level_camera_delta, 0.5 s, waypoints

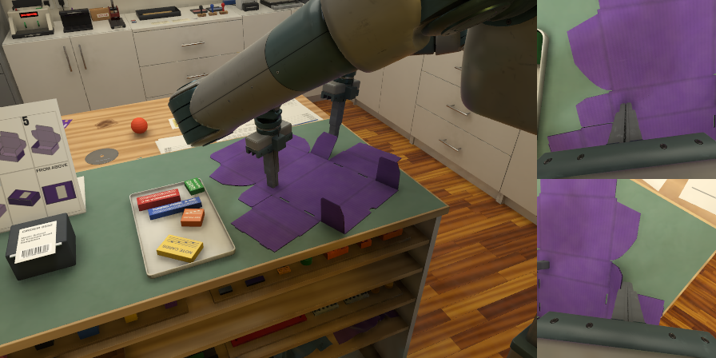R 183 602 1160, -12 99 -11, 69 17 70, 0. L -9 647 969, 3 100 4, 70 -5 71, 1. Base. Camera 662, -2 55 84, 100 3 0

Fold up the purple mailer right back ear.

R435503437501500499505 L501512501501500499504 B500500501
